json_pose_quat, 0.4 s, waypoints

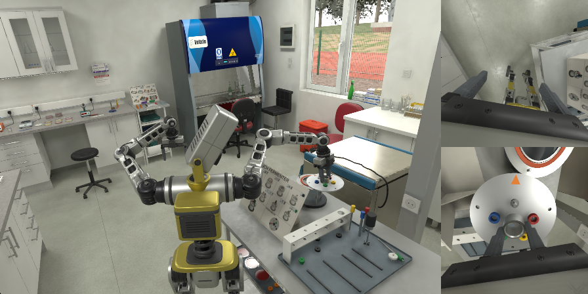R 274 -628 270, -11 -12 -99, 59 -81 4, 42. L 407 165 373, 0 0 -100, 0 -100 0, 110. Base. Camera -976 -141 1004, 92 3 -39, 1 -100 -7
{"right": {"position": [0.274, -0.628, 0.270], "rotation": [0.042, 0.948, 0.306, -0.072], "gripper": 0.042}, "left": {"position": [0.407, 0.165, 0.373], "rotation": [0.000, 1.000, 0.001, 0.000], "gripper": 0.110}, "base": [0.000, 0.000, 0.000]}

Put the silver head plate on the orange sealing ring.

{"right": {"position": [0.343, -0.630, 0.275], "rotation": [0.050, 0.831, 0.551, -0.065], "gripper": 0.033}}
